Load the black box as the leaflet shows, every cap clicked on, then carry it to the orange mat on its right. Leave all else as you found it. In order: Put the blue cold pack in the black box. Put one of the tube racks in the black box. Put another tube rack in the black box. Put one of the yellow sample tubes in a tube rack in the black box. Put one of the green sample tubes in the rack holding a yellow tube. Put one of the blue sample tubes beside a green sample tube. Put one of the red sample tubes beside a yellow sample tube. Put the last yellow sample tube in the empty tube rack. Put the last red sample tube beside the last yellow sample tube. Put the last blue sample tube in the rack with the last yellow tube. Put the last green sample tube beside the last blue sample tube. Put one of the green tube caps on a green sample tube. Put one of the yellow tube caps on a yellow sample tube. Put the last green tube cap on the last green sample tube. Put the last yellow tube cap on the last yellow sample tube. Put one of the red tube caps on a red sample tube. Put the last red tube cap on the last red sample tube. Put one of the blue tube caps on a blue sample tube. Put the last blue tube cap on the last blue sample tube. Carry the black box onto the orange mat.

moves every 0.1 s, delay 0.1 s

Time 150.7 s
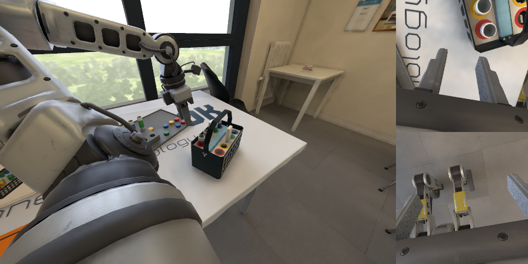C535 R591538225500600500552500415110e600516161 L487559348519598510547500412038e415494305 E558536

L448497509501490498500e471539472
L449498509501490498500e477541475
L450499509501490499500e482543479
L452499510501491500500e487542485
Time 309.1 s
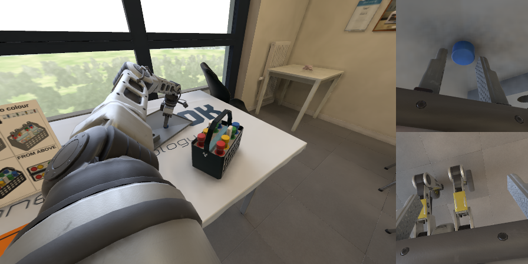C535 R591538225500600500552500415110e600516161 L452604412469595499505500400038e453526347 E558536

L500504500
hold
hold
hold
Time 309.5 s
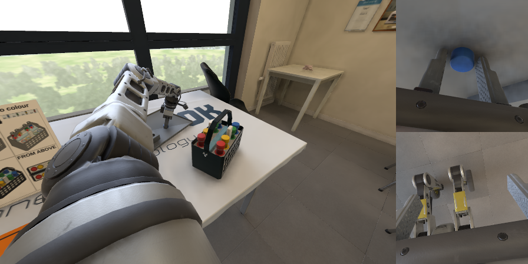C535 R591538225500600500552500415110e600516162 L453607412470595499505500400038e453527347 E558536

L500500500500500500462
hold
hold
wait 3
L499494500
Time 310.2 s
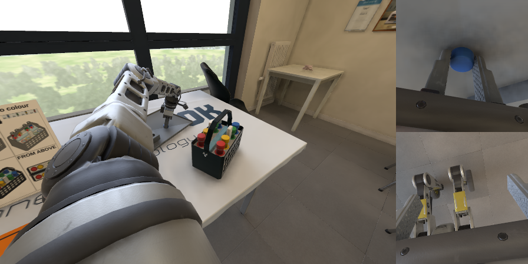C535 R591538225500600500552500415110e600516161 L453607412470595499505500400029e453527347 E558536

L499487500
L500480500
L501477499500498501500
L503476498500493501500
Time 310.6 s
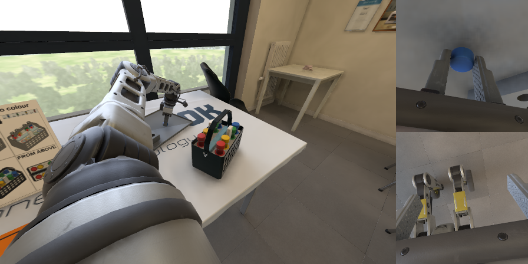C535 R591538225500600500552500415110e600516161 L452602412470595499505501400029e451525346 E558536

L506476496499487500500
L511476492499483500500
L517477489500482500500
L522477487500483500500
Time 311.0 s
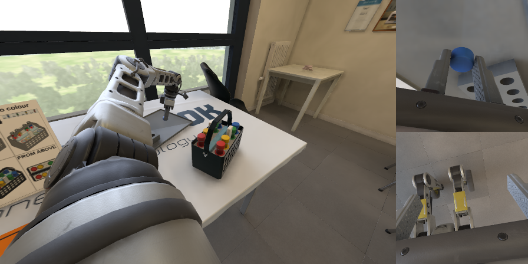C535 R591538225500600500552500415110e600516161 L455591410470595493522500402029e452521346 E558536

L526477486500483500500
L528479484500483500500
L529481483499483500500
L529482483499483500500
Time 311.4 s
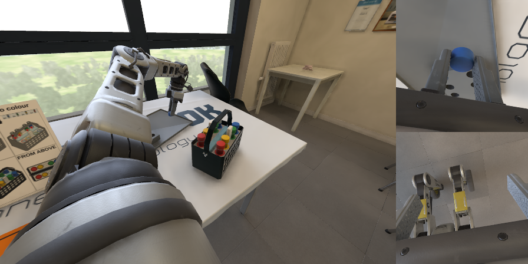C535 R591538225500600500552500415110e600516162 L466582404473595487546501411029e453516345 E558536

L529482484500483500500
L527482485500483500500
L524482487499483500500
L523482489499483499500
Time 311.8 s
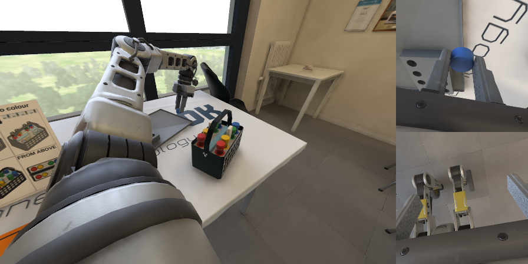C535 R591538225500600500552500415110e600516162 L478574397477595480566501425029e457511345 E558536

L522483490500483499500
L522483491500483500500
L522482492500483500500
L522482493500483500500
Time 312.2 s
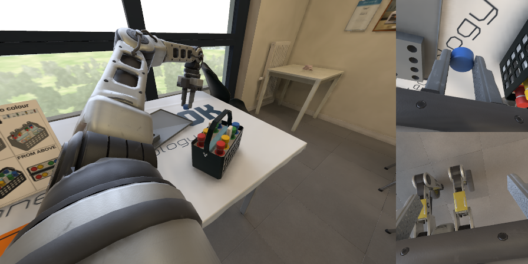C535 R591538225500600500552500415110e600516162 L487566392483595474583500444029e460508344 E558536

L522482493500483500500
L523484492500483500500
L524486491499483500500
L525489490499483500500
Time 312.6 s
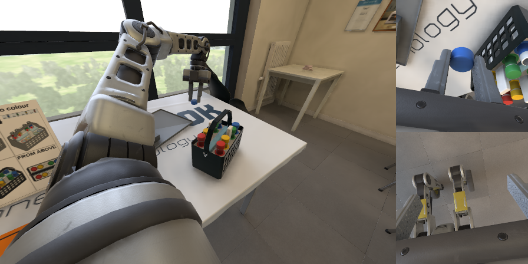C535 R591538225500600500552500415110e600516162 L497559389490595471594500467029e465504343 E558536

L526491490500483500500
L528495487500483500500
L531499484500484500500e500496499
L535506480500485499500
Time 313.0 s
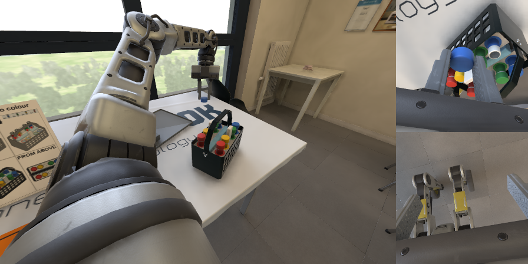C535 R591538225500600500552500415110e600516162 L508555384497595469600500492029e468501342 E558536

L535513478500486499500
L525519481500491500500
L513522486
L504523492
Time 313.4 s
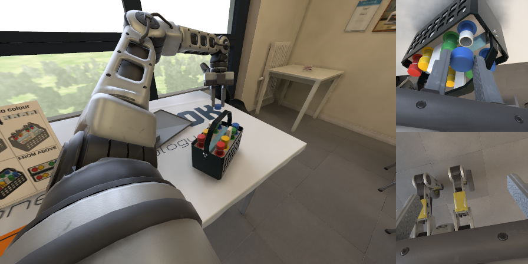C535 R591539225500600500552500415110e600516161 L521561376503595469599500511029e468501342 E558536

L501521496
L500515499
L500509501
hold
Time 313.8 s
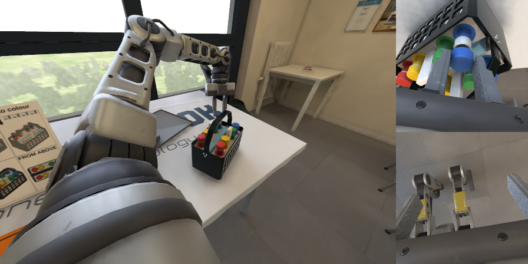C535 R591539225500600500552500415110e600516161 L523569373503595469599500511029e468503343 E558536

hold
hold
hold
L500501499
L500503498
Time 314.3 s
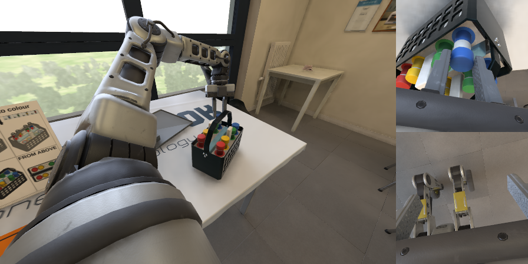C535 R591539225500600500552500415110e600516161 L523570374503595469599500511029e468503343 E558536

L500503498
L500503498501500500500
hold
hold
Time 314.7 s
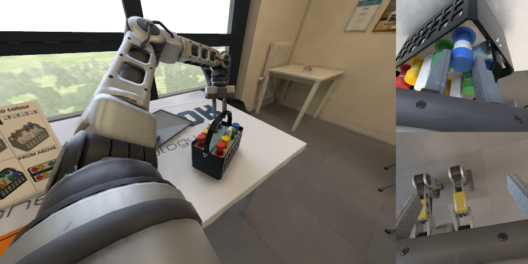C535 R591539225500600500552500415110e600516161 L523571373503595470599500511029e467503343 E558536

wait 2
L501501500
L501502500
L500503500
L500504500
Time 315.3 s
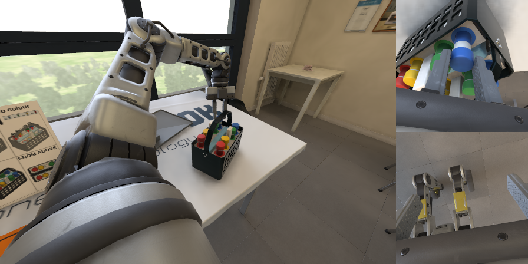C535 R591539225500600500552500415110e600516161 L523572373503595470599500511029e467503343 E558536

L500506500
L500504500
L500502500
hold
